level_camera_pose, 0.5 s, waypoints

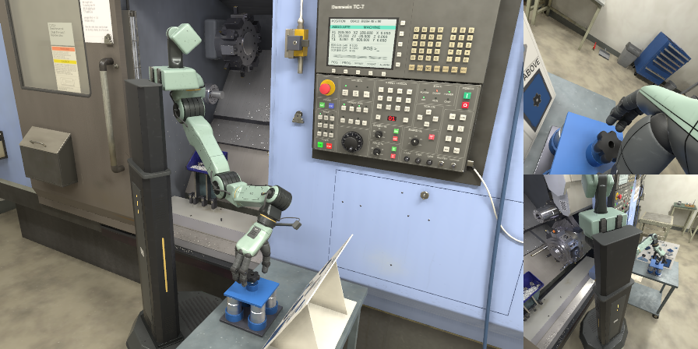R -13 745 1103, 0 100 0, -74 0 -68, 79, tips 19 7 149, 31 105 150, 8 105 150, -13 48 80. Base. Camera 1688, 1 34 94, 100 -2 0
R497686526500600500426500432079t500500500i500500500m500500500r500500500 B500500500

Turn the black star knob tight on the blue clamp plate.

R494686518499600500427500431079
